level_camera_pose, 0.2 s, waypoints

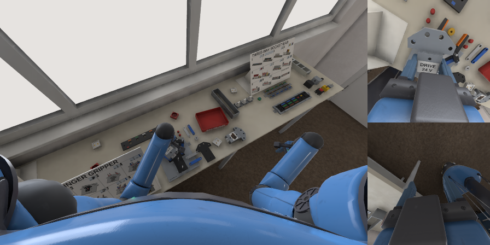R 522 791 251, 0 100 0, -7 0 -100, 72. L -95 760 297, -9 99 7, 67 0 74, 56. Base. Camera 886, 0 86 51, 100 0 0
R630698313500600500493500400072 L476690324491599507567500574056 B500500500

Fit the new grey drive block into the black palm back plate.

L485692318497600504578500562046
